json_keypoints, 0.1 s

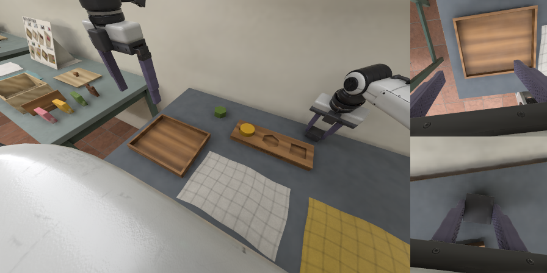R 684 -176 35, 29 -10 -95, -30 -95 1, 49. L 363 389 220, 0 0 -100, 0 -100 0, 128. Base. Camera 138 37 450, 56 31 -76, 48 -88 0
{"right": {"points": [648.8, -163.6, 149.4, 694.2, -142.8, 34.9, 673.4, -209.0, 35.7]}, "left": {"points": [363.4, 388.7, 340.2, 363.5, 314.7, 220.2, 363.4, 462.7, 220.2]}, "base": [0.0, 0.0, 0.000]}

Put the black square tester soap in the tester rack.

{"right": {"points": [643.6, -161.6, 170.5, 688.2, -143.2, 56.0, 668.7, -205.0, 56.8]}, "left": {"points": [363.2, 388.8, 340.2, 363.3, 314.8, 220.2, 363.1, 462.8, 220.2]}}
